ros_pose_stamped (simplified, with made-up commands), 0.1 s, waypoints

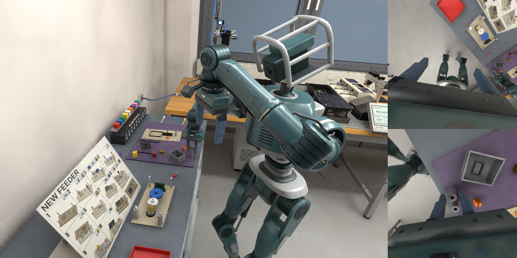R 220 -373 61, 0 0 -100, 75 -66 0, 32. L 403 105 476, 0 0 -100, 0 -100 0, 110. Base. Camera 721 656 824, -39 -79 -48, -91 41 5
right_pose: {position: {x: 0.2204, y: -0.3731, z: 0.0611}, orientation: {x: 0.912, y: 0.410, z: -0.002, w: 0.001}}
right_gripper: {position: 0.0318}
left_pose: {position: {x: 0.4033, y: 0.1046, z: 0.4762}, orientation: {x: 1.000, y: 0.001, z: 0.000, w: 0.000}}
left_gripper: {position: 0.1100}
base: {forward: 0.0000, left: 0.0000, turn_left: 0.000}

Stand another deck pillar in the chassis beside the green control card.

right_pose: {position: {x: 0.2205, y: -0.3721, z: 0.0568}, orientation: {x: 0.912, y: 0.410, z: -0.001, w: 0.001}}
left_pose: {position: {x: 0.4034, y: 0.1047, z: 0.4757}, orientation: {x: 1.000, y: 0.001, z: 0.000, w: 0.000}}
base: {forward: 0.0002, left: 0.0000, turn_left: 0.000}
